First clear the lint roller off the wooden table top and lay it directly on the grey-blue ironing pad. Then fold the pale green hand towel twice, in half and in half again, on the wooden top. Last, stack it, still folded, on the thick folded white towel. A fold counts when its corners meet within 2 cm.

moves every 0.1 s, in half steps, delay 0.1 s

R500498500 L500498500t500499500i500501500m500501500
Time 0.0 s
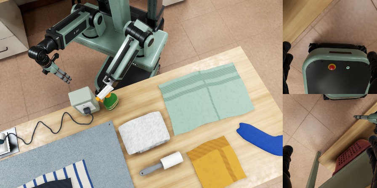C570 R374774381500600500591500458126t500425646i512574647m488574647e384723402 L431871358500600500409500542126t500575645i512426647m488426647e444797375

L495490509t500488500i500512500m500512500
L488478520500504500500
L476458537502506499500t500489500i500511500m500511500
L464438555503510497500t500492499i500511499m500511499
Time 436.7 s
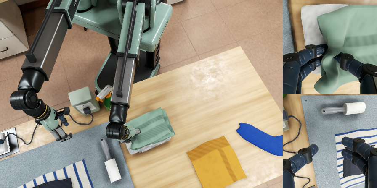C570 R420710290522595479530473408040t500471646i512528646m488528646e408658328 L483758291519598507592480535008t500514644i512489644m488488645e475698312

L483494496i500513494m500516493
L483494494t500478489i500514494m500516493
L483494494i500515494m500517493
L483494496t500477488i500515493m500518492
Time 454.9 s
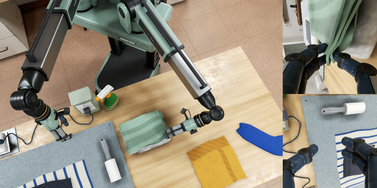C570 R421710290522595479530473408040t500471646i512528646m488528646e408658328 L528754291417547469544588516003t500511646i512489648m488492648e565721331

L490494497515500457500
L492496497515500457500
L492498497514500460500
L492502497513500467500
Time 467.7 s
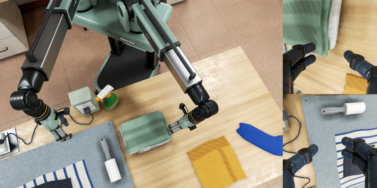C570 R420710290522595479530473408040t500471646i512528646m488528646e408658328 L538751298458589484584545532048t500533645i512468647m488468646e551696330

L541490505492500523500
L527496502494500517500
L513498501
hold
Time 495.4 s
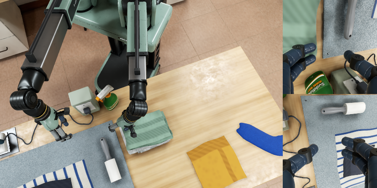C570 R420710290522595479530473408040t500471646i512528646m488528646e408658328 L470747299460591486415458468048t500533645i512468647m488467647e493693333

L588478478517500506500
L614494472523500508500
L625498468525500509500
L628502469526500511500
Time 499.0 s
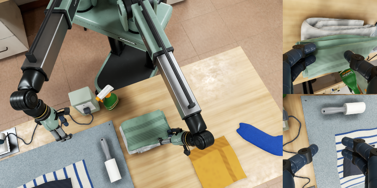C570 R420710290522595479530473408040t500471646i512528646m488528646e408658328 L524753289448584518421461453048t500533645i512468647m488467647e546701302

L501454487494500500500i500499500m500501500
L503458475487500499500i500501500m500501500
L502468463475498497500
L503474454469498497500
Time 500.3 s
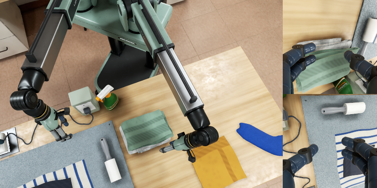C570 R420710290522595479530473408040t500471646i512528646m488528646e408658328 L525743275450586492421451465048t500533645i512468647m488468647e546691304

hold
L493498516497500499500
L486500536496500495500
L477500561494500490500
L470500581490500487500
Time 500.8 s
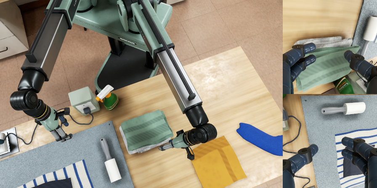C570 R421710290522595479530473408040t500471646i512528646m488528646e408658328 L524743279451587491420451465048t500533645i512468647m488468647e545691306

L465502587490500485500
L468508582490500487500
L475520562494500490500
L485532543
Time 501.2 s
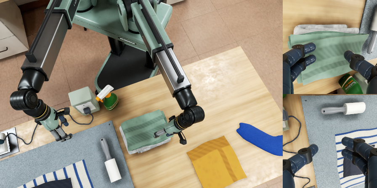C570 R420710290522595479530473408040t500471646i512528646m488528646e408658328 L519744292459590485416456468048t500533645i512468647m488468647e536690323

L490538523
L494536513
L496530506
L499524503
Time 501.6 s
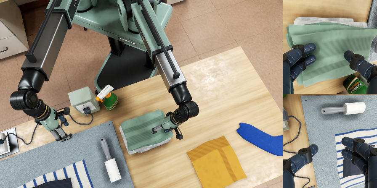C570 R420710290522595479530473408040t500471646i512528646m488528646e408658328 L518751296460590485415457468048t500533645i512468647m488468647e533695329

L499514498
L502508495
L503502490
L504500488i500499500
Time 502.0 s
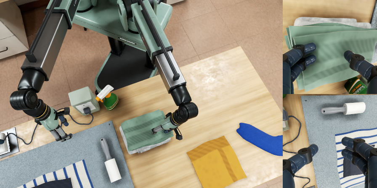C570 R420710290522595479530473408040t500471646i512528646m488528646e408658328 L518753296460590485415457468047t500533645i512469647m488468646e533697329

L503500486
L503500486
L504500488i500498500
L503500490
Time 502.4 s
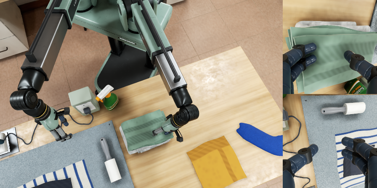C570 R420710290522595479530473408040t500471646i512528646m488528646e408658328 L519754294460590485415457468047t500533645i512469646m488469646e534697327

L502500493m500498501
Li500497500
hold
hold
L499482498
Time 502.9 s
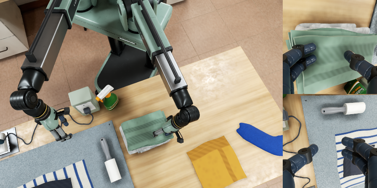C570 R420710290522595479530473408040t500471646i512528646m488528646e408658328 L519754293460590485415457468047t500533645i512469646m488469647e534697326

L502466495i500497501m500498500
L507454486498500505500
L512456476495502510500i500500501
L524472458493500520500i500501500m500501500
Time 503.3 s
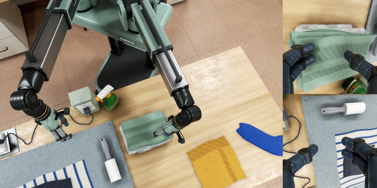C570 R420710290522595479530473408040t500471646i512528646m488528646e408658328 L520748292459590484416456468049t500533645i512466647m488467647e535694325

L535490441489500528500i500502500
L539504435488500530500
L536514439488500530500
L524528458491500521500
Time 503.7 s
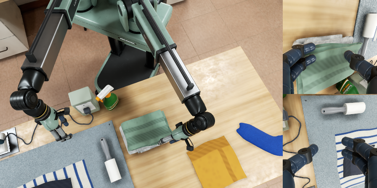C570 R421710290522595479530473408040t500471646i512528646m488528646e408658328 L525747282446582480424442472048t500533645i512467647m488468647e546695318

L513544480
L502544499
L495534510498500501500
L492518518
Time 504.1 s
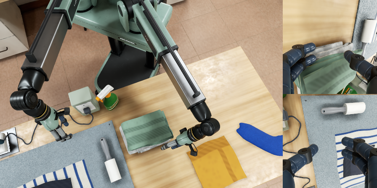C570 R421710290522595479530473408040t500471646i512528646m488528646e408658328 L527754278440577478428436473048t500533645i512468647m488468647e552704314

L491508521
L492502523500500500500
L492500523
L493498520
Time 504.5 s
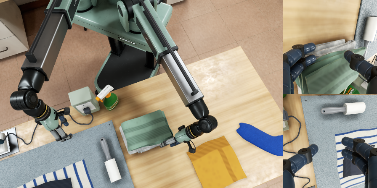C570 R421710290522595479530473408040t500471646i512528646m488528646e408658328 L526756281440577477428436474048t500533645i512468647m488468647e551706317

L493498520
hold
hold
hold
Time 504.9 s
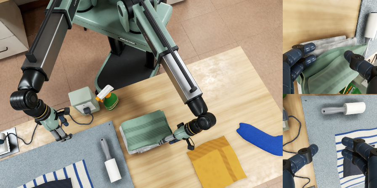C570 R420710290522595479530473408040t500471646i512528646m488528646e408658328 L525756284440577477428436474048t500533645i512468647m488468647e550706320

hold
L502496493
L504494483
L508492476
L511488472
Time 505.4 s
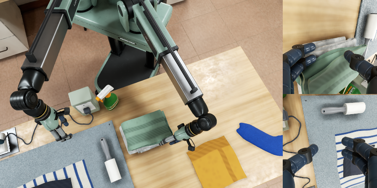C570 R420710290522595479530473408040t500471646i512528646m488528646e408658328 L526755283440577477428436474048t500533645i512468647m488468647e551706319

L514478471
L519468471
L520462475
L518464480
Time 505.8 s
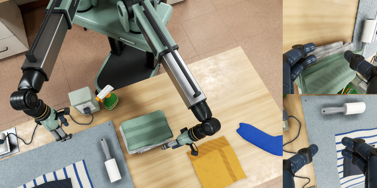C570 R421710290522595479530473408040t500471646i512528646m488528646e408658328 L528752277440577477428436474048t500533645i512468647m488468647e553704314

L512474487
hold
hold
hold
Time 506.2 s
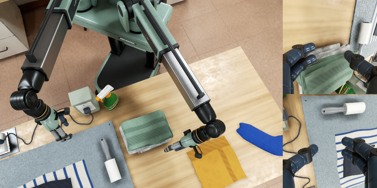C570 R421710290522595479530473408040t500471646i512528646m488528646e408658328 L531748275440577477428436474048t500533645i512468647m488468647e556700311

hold
L493496520
L488494541
L483492571
L478490592
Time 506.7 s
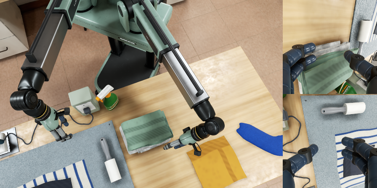C570 R421710290522595479530473408040t500471646i512528646m488528646e408658328 L530748279440577477428436474048t500533645i512468647m488468647e555700314

L475490606
L474490609
L476494598
L478500580
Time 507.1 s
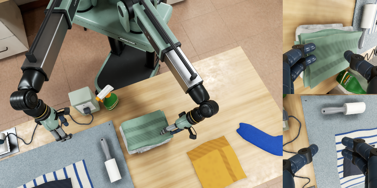C570 R420710290522595479530473408040t500471646i512528646m488528646e408658328 L526747296440577477428436474048t500533645i512468647m488468647e551699330

L479508562
L479514551
L483516543
L482516537
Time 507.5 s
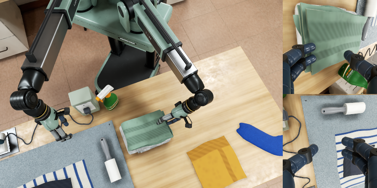C570 R420710290522595479530473408040t500471646i512528646m488528646e408658328 L522748307440577477428436474048t500533645i512468647m488468647e547700342

L488512524
hold
hold
L499498503
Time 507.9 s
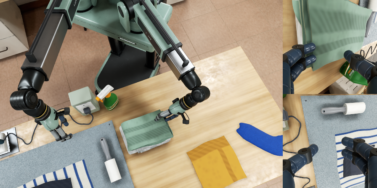C570 R421710290522595479530473408040t500471646i512528646m488528646e408658328 L521750311440577477428436474048t500533645i512468647m488468647e545702347

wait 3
L500502500
L500508500502500499500
L500512500
L498512501
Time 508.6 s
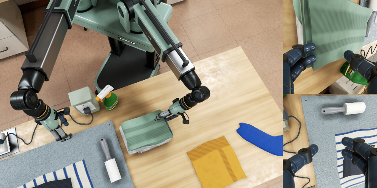C570 R420710290522595479530473408040t500471646i512528646m488528646e408658328 L521751311440577478428436474048t500533645i512468647m488468647e545702347

L497508503
L496504506
L497502508
L495500510
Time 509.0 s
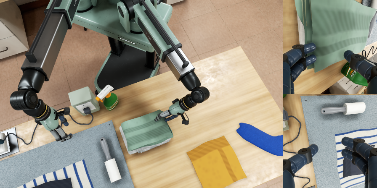C570 R421710290522595479530473408040t500471646i512528646m488528646e408658328 L521753312440577478428436473048t500533645i512468647m488469647e544703347

L495500510
L495500510i500499499
Lm500499499
hold
